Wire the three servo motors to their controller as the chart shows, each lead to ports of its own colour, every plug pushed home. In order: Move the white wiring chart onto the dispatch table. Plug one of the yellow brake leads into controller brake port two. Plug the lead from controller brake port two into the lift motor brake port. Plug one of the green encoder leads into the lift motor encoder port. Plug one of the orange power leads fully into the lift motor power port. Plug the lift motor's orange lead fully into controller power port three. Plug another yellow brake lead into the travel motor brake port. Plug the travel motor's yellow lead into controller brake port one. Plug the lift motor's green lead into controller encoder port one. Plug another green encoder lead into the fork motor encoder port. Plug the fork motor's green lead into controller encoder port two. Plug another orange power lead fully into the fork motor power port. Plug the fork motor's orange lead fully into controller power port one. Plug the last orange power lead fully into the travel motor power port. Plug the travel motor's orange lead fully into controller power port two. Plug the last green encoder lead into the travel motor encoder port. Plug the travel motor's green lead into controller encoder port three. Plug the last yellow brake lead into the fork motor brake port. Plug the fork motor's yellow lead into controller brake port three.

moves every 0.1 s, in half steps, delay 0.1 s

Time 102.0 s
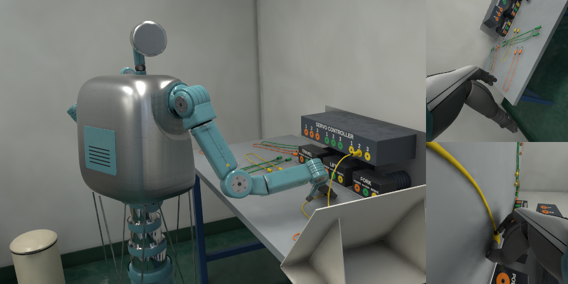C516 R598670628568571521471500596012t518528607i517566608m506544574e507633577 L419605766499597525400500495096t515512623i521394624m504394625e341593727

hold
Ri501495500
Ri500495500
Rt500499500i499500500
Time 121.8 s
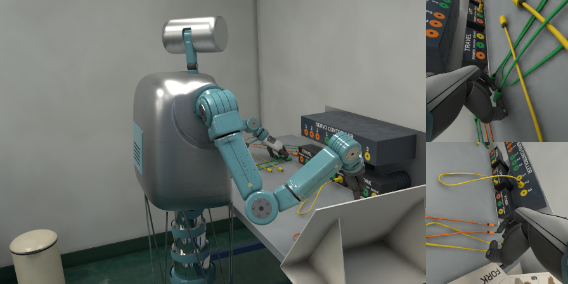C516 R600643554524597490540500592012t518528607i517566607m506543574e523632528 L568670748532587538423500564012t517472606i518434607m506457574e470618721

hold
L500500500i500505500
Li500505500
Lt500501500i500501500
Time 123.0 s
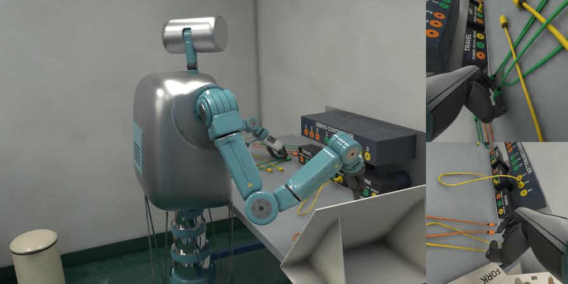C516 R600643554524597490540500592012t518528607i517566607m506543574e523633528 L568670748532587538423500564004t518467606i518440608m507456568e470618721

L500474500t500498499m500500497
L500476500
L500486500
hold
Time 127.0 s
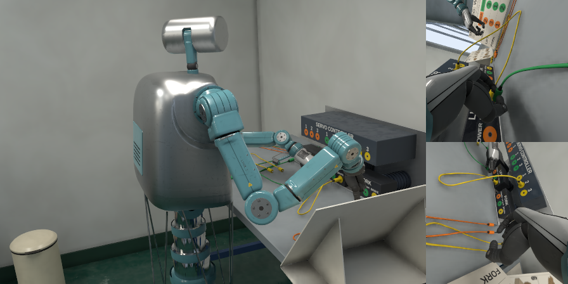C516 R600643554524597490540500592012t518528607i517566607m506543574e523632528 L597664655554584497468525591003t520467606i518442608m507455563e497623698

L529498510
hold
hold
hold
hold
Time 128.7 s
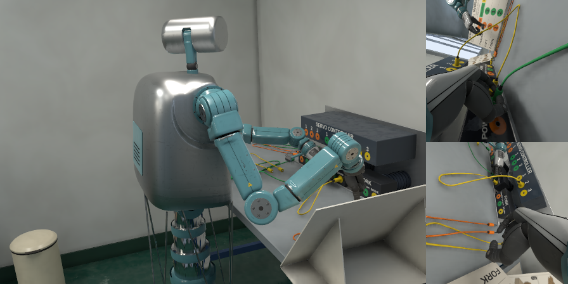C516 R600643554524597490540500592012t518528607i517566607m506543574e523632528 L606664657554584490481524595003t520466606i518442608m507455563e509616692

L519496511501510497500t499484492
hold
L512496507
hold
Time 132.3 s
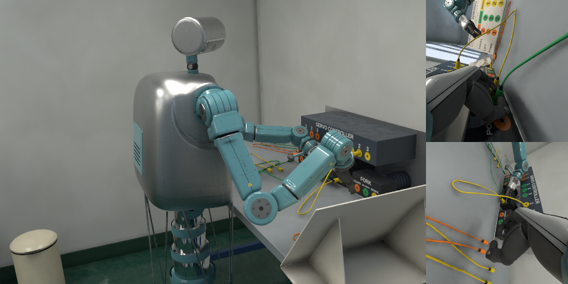C516 R599641568544590498505500600012t518528607i517566607m506543574e522633527 L606663657555583486488524596012t520472606i518435608m507456566e511614691

R566506532502470484500e550484517 L440478489t498499500m500500506
R574520530502470482500e551482517 L430480480501498502500
R574534530502470482500e548484520 L422480474502496506500m500499502
R559552526504472483500e534488521 L419468473503492507500
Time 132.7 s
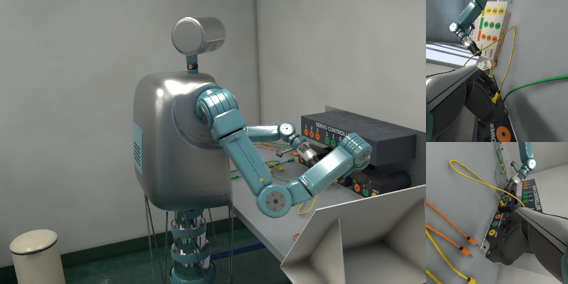C516 R613644575553584509483500598012t518528607i517566607m506543574e532630531 L592658655554583488486523596013t517472606i517433608m507456573e499619701

R541570518505474485500e518494519 L418454471504486509500i500501500m500500501
R520574507503482490500e503502514 L424438480505482513500
R507564502500492496500 L431430492506480517500
R500542500 L443434518505478518500
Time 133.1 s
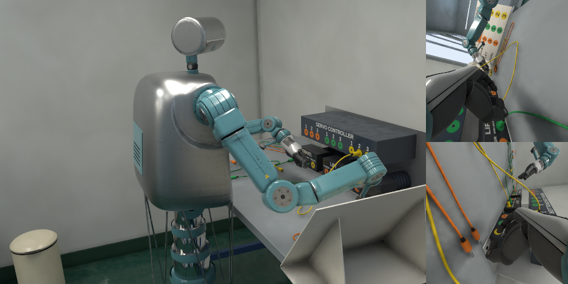C516 R621657579558579520467500594012t518528607i517566607m506543574e537628535 L576647651549587497474517595012t517472606i517434608m507456574e488621710

R498520501 L449448545505476519500
L452468570505476519500
L453490584505478518500
L456508587502480516500
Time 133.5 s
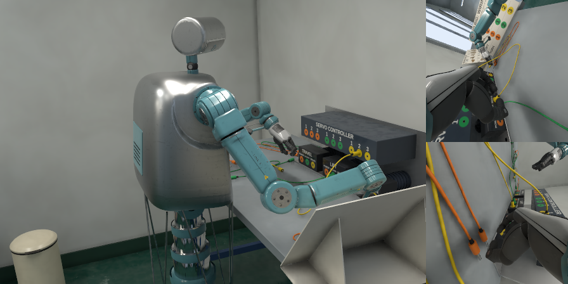C516 R621661579558579520467500594012t518528607i517566607m506543574e536629536 L564638662537593508457509590012t517472606i517434608m507456574e483617717

L459518584502480516500
L466520569502480516500
L476518550501482515500
L488510530502486510500
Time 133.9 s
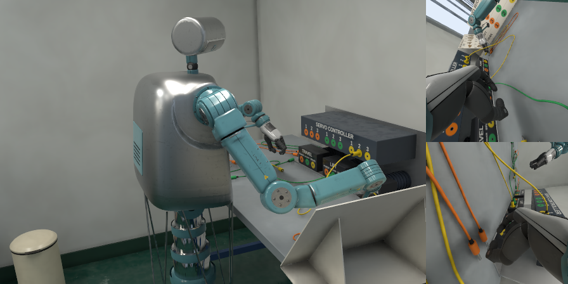C516 R621661579558579520467500594012t518528607i517566607m506543574e536629536 L555642678524596514443503582012t517472606i517434608m507456574e472613725

hold
hold
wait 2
R502502499
R502518499
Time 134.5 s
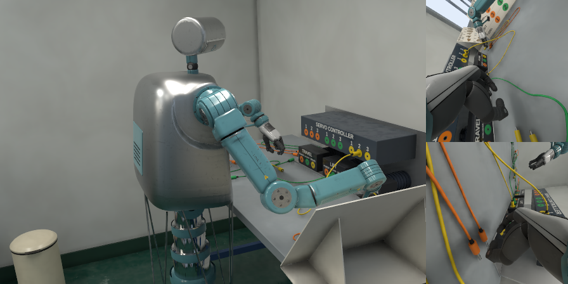C516 R621661579558579520467500594012t518528607i517566607m506543574e536629536 L554643680521597515440500580012t517472606i517434608m507456574e471612726

R501534502502500499500
R497532508
R495522515
R493516520
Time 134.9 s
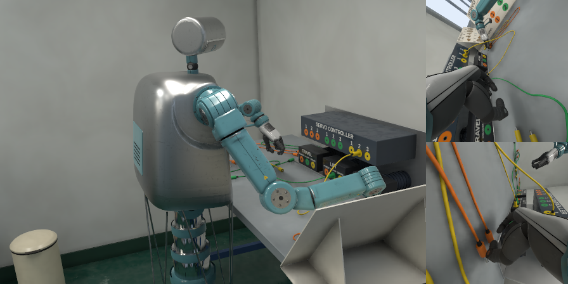C516 R621666580558579521467499594012t518528607i517566607m506543574e535630537 L554643680521597515440500580012t517472606i517434608m507456574e471612726

R492514523500496500500
R491512516500482500500
R494512507500472500500
R498510501500478500500t501500500
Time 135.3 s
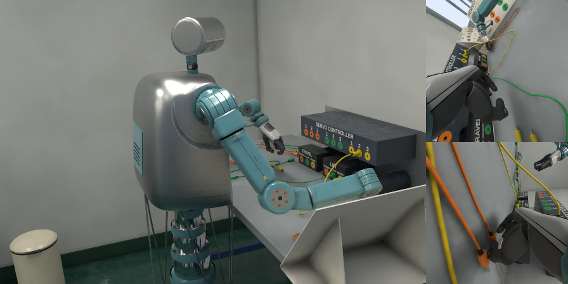C516 R619669584557579524462500593011t517528607i517566607m506543574e535630538 L554643680521597515440500580012t517472606i517434608m507456574e471612726

R500506504
hold
hold
Rt500503500i500498500
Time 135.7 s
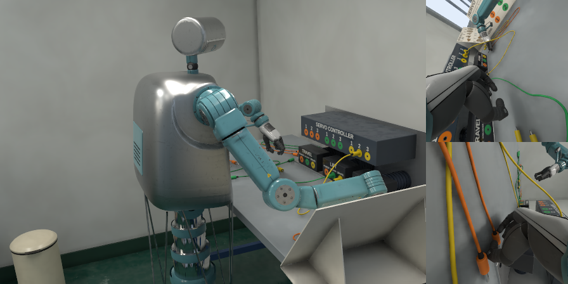C516 R619670585555579529453500588011t518528606i517566607m506543574e538628539 L554643680521597515440500580012t517472606i517434608m507456574e471612726

Rt500505500i500495500
hold
Ri501495500
Ri501495500
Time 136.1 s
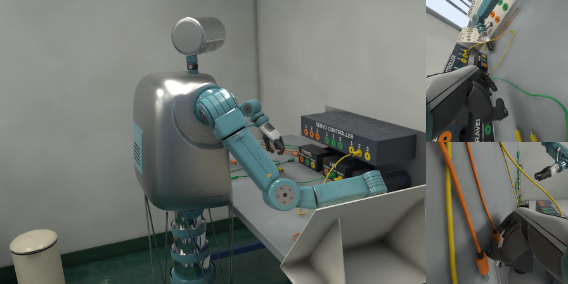C516 R619670585555579529453500588006t518532607i518562608m506543574e538628539 L554643680521597515440500580012t517472606i517434608m507456574e471612726

Rt500497500i500499500
Rt500500499i500499499m500500499
Rt500502498i500499498m500500497
Rt500503498i500496498
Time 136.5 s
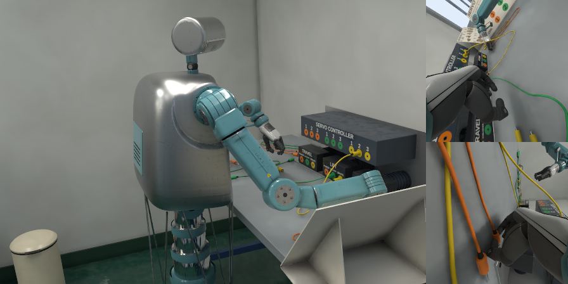C516 R619670585555579529453500588006t517531607i518560608m506543574e538628539 L554643680521597515440500580012t517472606i517434608m507456574e471612726

Rt500503499m500500497
R500498500m500500497
R500494500m500500497
R500488500m500500497
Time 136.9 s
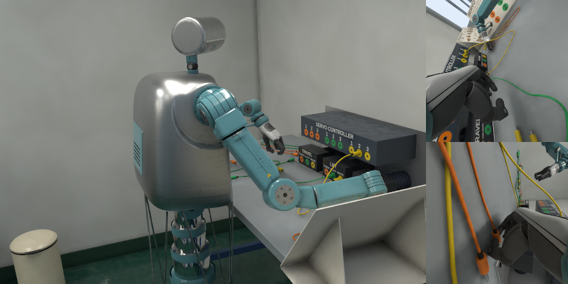C516 R619670585555579529453500588004t518533606i518559607m507543570e538628539 L554643680521597515440500580012t517472606i517434608m507456574e471612726

R500478500m500500497
R500474500
R500480500500498500500m500501498
hold
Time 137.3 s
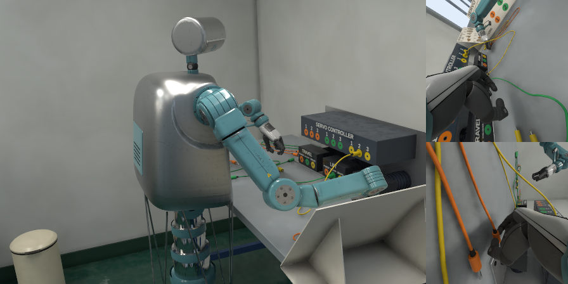C516 R619666585555579529453500589003t518533606i518560608m507544566e538628538 L554643680521597515440500580012t517472606i517434608m507456574e471612726

hold
hold
R497474497t500504498i501494497
R492446497t501508496i502491495m500500499
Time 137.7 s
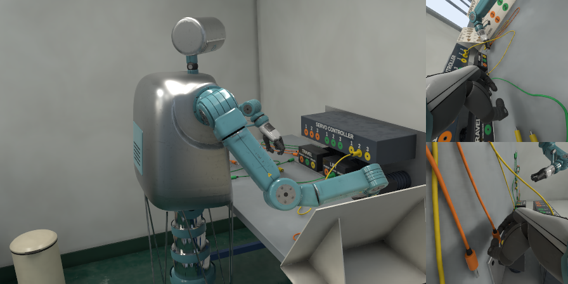C516 R619665585554579529453500588004t518533606i518560608m507545565e538628538 L554643680521597515440500580012t517472606i517434608m507456574e471612726

R480422493i502490495
R471410492t501509496i502489495m500500498e493498481
R468402489e497496482
R468402489
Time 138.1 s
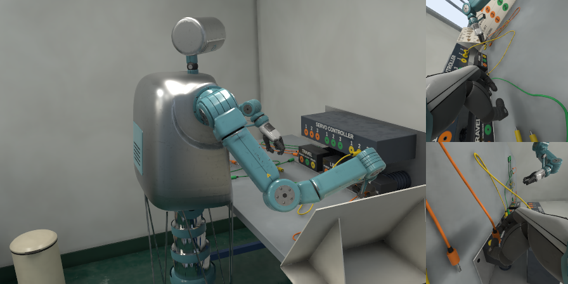C516 R615650584555578529453500588004t518533606i518559608m507545564e537627534 L554643680521597515440500580012t517472606i517434608m507456574e471612726

R468400489
R468400489 L500500500
R468404489
R470410490
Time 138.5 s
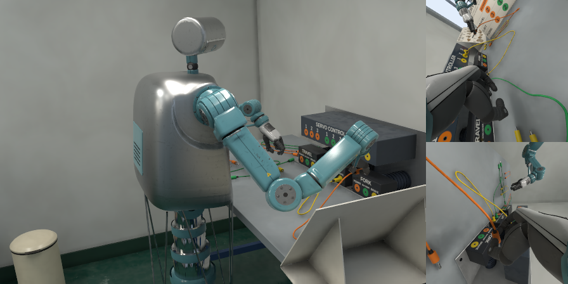C516 R608629581555578529453500588003t518533606i518559608m507545563e539625529 L554643680521597515440500580012t517472606i517434608m507456574e471612726

R475426490
R483446494e516474475
R490472497e508480477
hold
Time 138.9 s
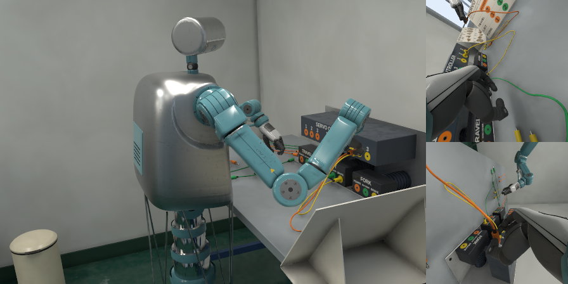C516 R603613579555578529453500588003t518533606i518559608m507545563e543620525 L554643680521597515440500580012t517472606i517434608m507456574e471612726

R500500500
hold
hold
hold
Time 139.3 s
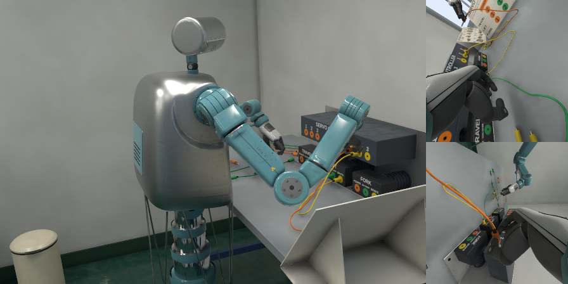C516 R602612579554578529453500588003t518533606i518559608m507545563e543619524 L554643680521597515440500580012t517472606i517434608m507456574e471612726

hold
B500507508
B500520524
B500534542
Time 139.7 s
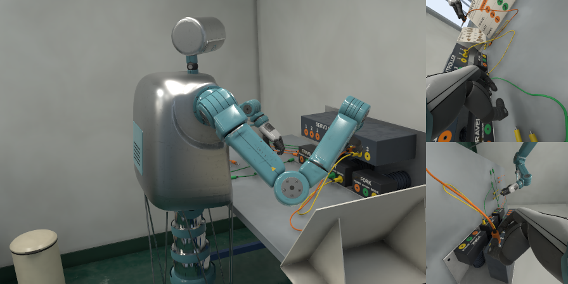C516 R603612580554578530452499588003t518533606i518559608m507545563e543619525 L554643681521597516439500579012t517472606i517434608m507456574e470612727

B499544555
B499549560
B499547557
B499539548
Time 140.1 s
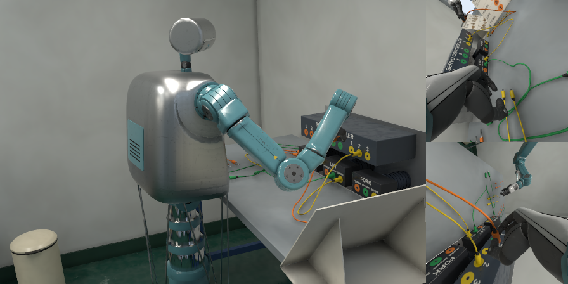C516 R598612619549579538439500579003t518533606i518559608m507544563e548619555 L534643711518597518428500569012t517472606i517434608m507456574e444612743

B499526532
B500511514
hold
hold
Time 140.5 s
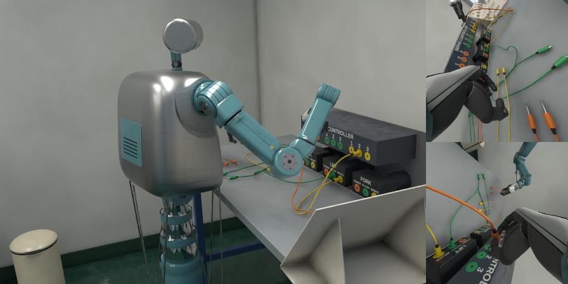C516 R591612645545579542431500573003t518533606i518559608m507544563e548619575 L518643730516597520421501561012t517472606i517434608m507456574e425612752

hold
hold
hold
hold
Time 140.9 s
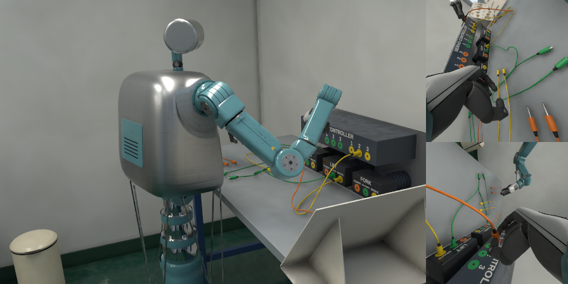C516 R592612643545578543432500573003t518533606i518559608m507544563e548619574 L519643729516597520421500562012t517472606i517434608m507456574e426612752

R488516521498506496500
R477534545493510495500
R472558557489514493500
R474576557489518491500
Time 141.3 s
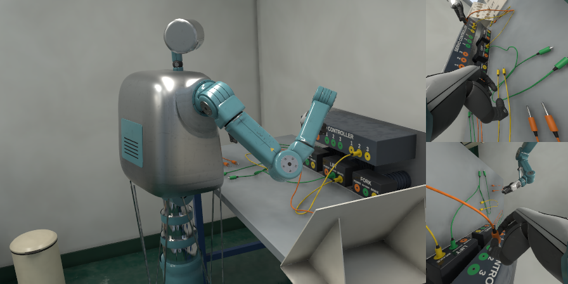C516 R589616648548578539434503575003t518533606i518559608m507544563e546621576 L519643729516597520421500562012t517472606i517434608m507456574e426612752

R477590551489518491500e454540519
R482594542489518491500e452538519
R487600534487518491500e453534515
R491602527487518491500e453530513
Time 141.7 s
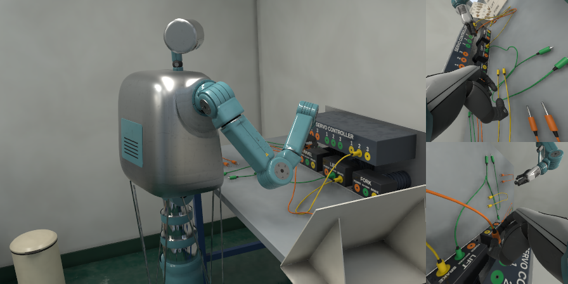C516 R585634658557578526445513582003t518533606i518559608m507545563e538628580 L519643729516597520421500562012t517472606i517434608m507456574e426612752

R494602521487518491500e455528515
R496598517485518492500t499509496i502489493e460524518
R499582512485520494500
R503560510485518494500
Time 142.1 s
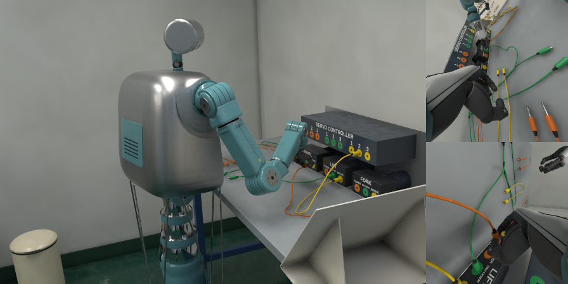C516 R584655662564576510457525587003t518533606i518559608m507545563e529634583 L519643729516597520421500562012t517472606i517434608m507456574e426612752

R513536509487514495500
R523518510492510497500
R535508512496506498500
R540502514
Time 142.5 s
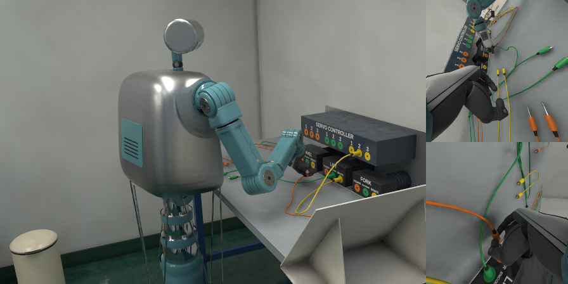C516 R587663664567574496468534588003t517533606i518559608m507545563e527635589 L519643729516597520421500562012t517472606i517434608m507456574e426612752

R527498509
hold
hold
hold
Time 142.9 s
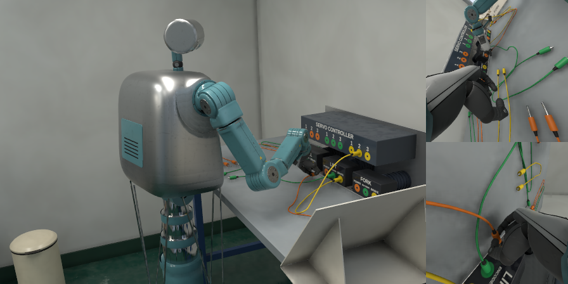C516 R592664666567574495469534589003t517533606i518559608m507544563e531634592 L519643729516597520421500562012t517472606i517434608m507456574e426612752

hold
hold
R500502500
hold
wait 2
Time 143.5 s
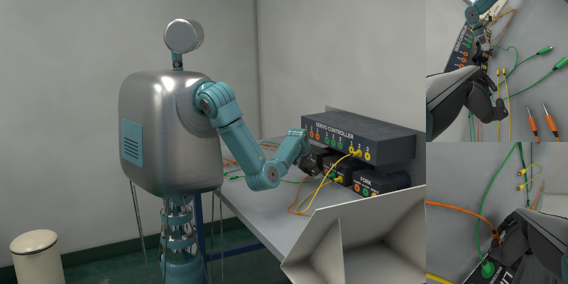C516 R592664666567574495469534589003t517533606i518559608m507544563e531634592 L519643729516597520421500562012t517472606i517434608m507456574e426612752

R510500503499506506500
R521500508495510513500
R523498510495508511500
R519498508
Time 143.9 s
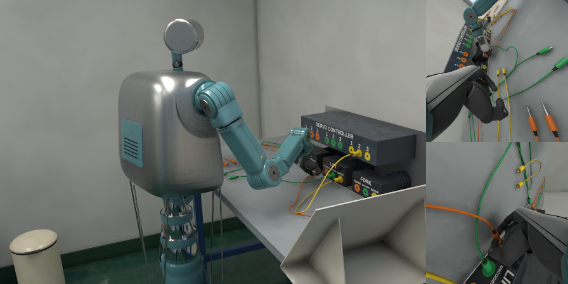C516 R594664666564577492470534589003t517533606i518559608m507545563e533633595 L519643729516597520421500562012t517472606i517434608m507456574e426612752

R512500503500500502500
hold
R502500500
hold
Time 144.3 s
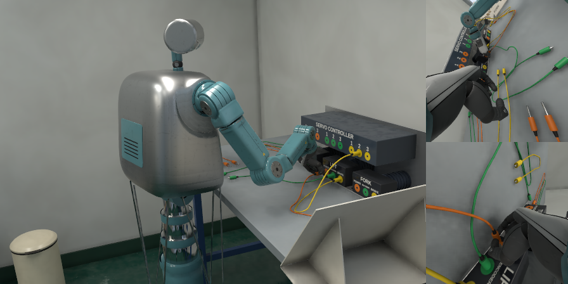C516 R597664667561578490470534589003t516533606i518559608m507545563e535631597 L519643729516597520421500562012t517472606i517434608m507456574e426612752

Rt502511495i503487492
R504500502t503515493i504484489
R510498503500498500500t502515492i503483488
R513498505500496500500t502517492i503483488
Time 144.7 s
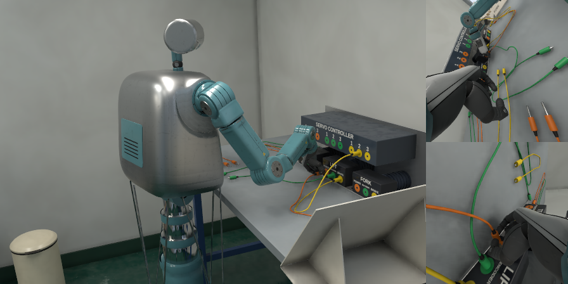C516 R598664667561578490470534589003t517533607i519559608m507545563e535631597 L519643729516597520421500562012t517472606i517434608m507456574e426612752

R515498504500496500500
R517498506500496502500
R519498506500496502500
R512498503
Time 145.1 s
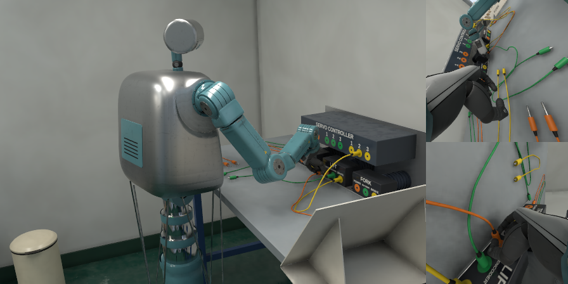C516 R600664669560579492467534588003t518533607i518558608m507545563e537630598 L519643729516597520421500562012t517472606i517434608m507456574e426612752

hold
hold
R504498500t501513494i503487492
R500500498t500505498i501495498
Rt500499500i500501500
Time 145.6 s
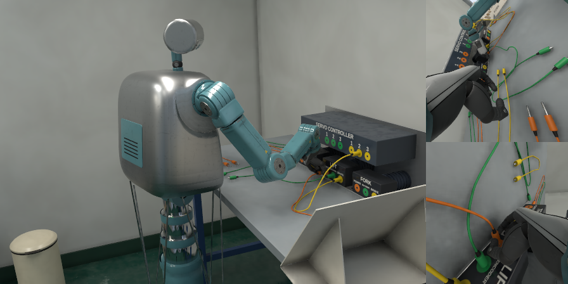C516 R600664669561579493466534588003t518533607i518558608m507544563e538629599 L519643729516597520421500562012t517472606i517434608m507456574e426612752

R498500498500500498500t500498500
R490500497501500494500t500498500i500502500
R479502492503500492500t500497500i500502500
R475502489503500490500t500497500i500503500e468520479
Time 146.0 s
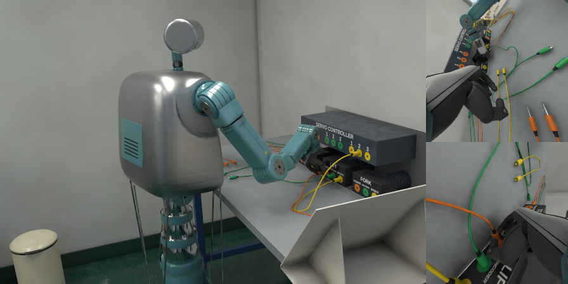C516 R599664668562578493467534588006t518531607i518560608m507545563e537630597 L519643729516597520421500562012t517472606i517434608m507456574e426612752

R477500490503500490500t500499500m500500502e470518481
R485500496503500494500m500499506
Ri499501500m500498507
Rt499501500m500499507
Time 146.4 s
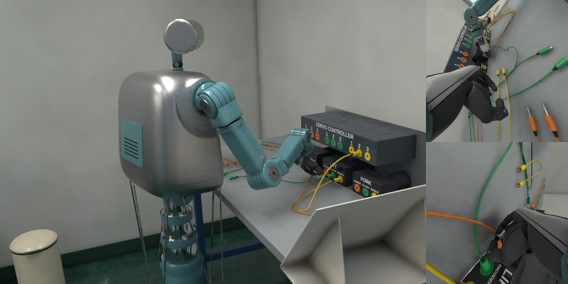C516 R595664666567574495469534589009t518529607i518563608m507544567e531634593 L519643729516597520421500562012t517472606i517434608m507456574e426612752

R500500500t499503500i500497500m500500506
Rt500506500i501495500
Rt500505499i501494499
Ri501494499
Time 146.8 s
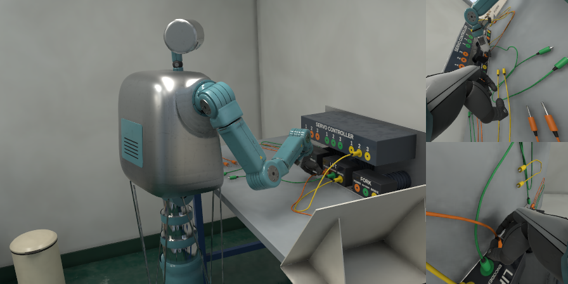C516 R595664666567574495469534589005t518532607i518561608m507543574e531634593 L519643729516597520421500562012t517472606i517434608m507456574e426612752

Ri501495500
Rt500501500i500495500
Rt500502500i500501500
Rt500503500
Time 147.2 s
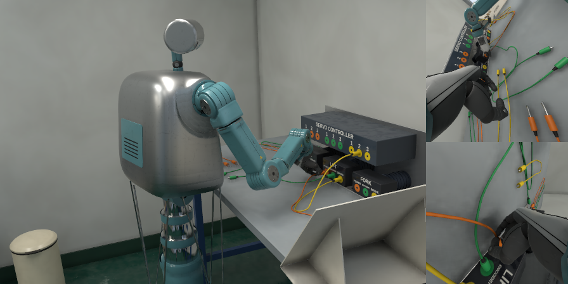C516 R595664667567574495469534589000t518535606i519555608m507543574e531634593 L519643729516597520421500562012t517472606i517434608m507456574e426612752

Rt500500499i500497499
Rt501502498i501494498m500500498
Rt500503498i501493497m500500497
R504500502i501493497m500500497
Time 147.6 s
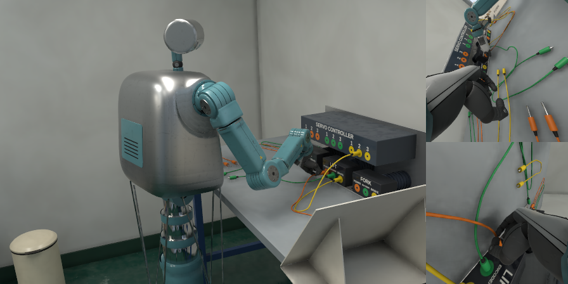C516 R595664667567574495469534589000t518536606i519555608m507543573e531634593 L519643729516597520421500562012t517472606i517434608m507456574e426612752

R510500503t500505498m500500497
R515498504m500500497
R519498504t500506497i501493496m500500497
R521498506t500507497m500500497
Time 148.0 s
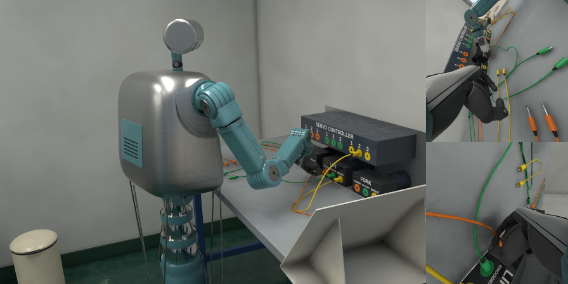C516 R595664667567574495469534589000t518536606i519554608m507543569e532633594 L519643729516597520421500562012t517472606i517434608m507456574e426612752

R525498505m500500497
R529496507m500500497
R527496505m500500497
R519496504
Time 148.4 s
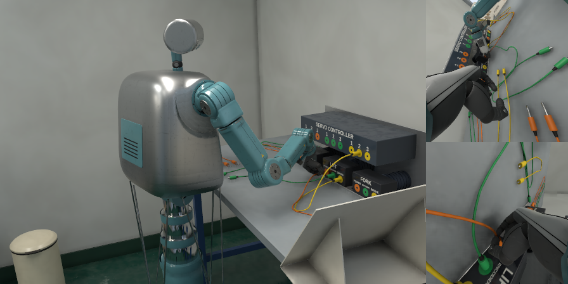C516 R598664668567574495469534589000t518536605i519553607m507543565e534632595 L519643729516597520421500562012t517472606i517434608m507456574e426612752

Rm500501498
hold
hold
R508498501t500505498i501495497m500501500
R502500500t499500500i500502499m500500502
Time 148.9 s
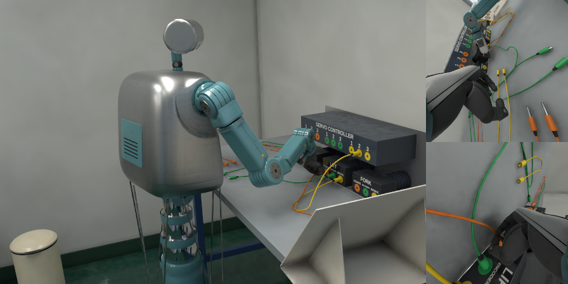C516 R598664668567574495469534589000t518536605i519553607m507544563e534632596 L519643729516597520421500562012t517472606i517434608m507456574e426612752

R500500498t499494501i499510500m499499509
Rt499491503i498512501m499500508
Rt499492502
R496498500t500496500m500500502
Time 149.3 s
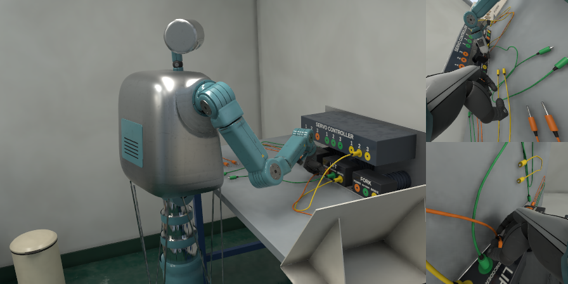C516 R598664668567574495469534589009t517529607i518564608m506544571e534632595 L519643729516597520421500562012t517472606i517434608m507456574e426612752

R478488498t500499499i500501500m500500502
R455476495
R440476488m500500502
R436482483498502502500
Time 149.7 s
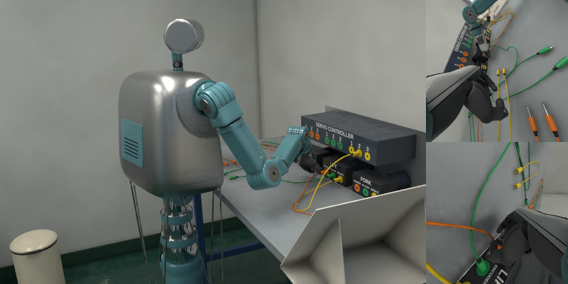C516 R592661667567574495469534589013t517527606i517566608m506544573e532634594 L519643729516597520421500562012t517472606i517434608m507456574e426612752

R437476476497506510500
R444460468498512518500e482508498
R463438456498516522500e498500504
R480420446499516524500
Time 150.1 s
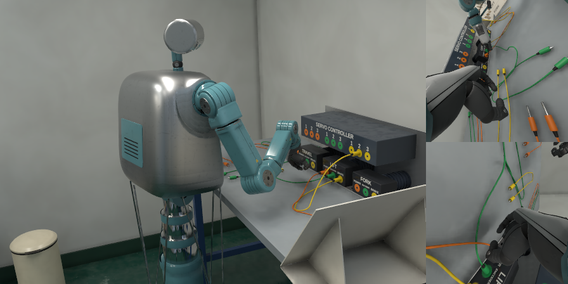C516 R579654661560579491471532590012t517527606i517566608m506544574e526636590 L519643729516597520421500562012t517472606i517434608m507456574e426612752

R497410438498514522500
R507408437500512520500e561466484
R515410436500510518500e580450459
R521410433500510516500e587436445
